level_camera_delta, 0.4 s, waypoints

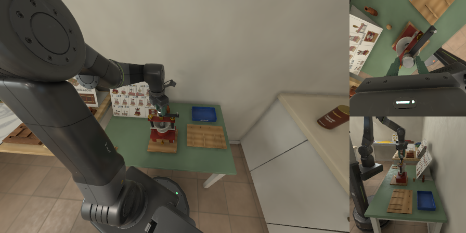R -80 481 439, 0 100 0, 64 0 -77, 43. Base. Head -61 50. Camera 776, 0 77 64, 100 0 0

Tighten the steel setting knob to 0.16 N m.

R500500500501439500460 B500500500 E501500
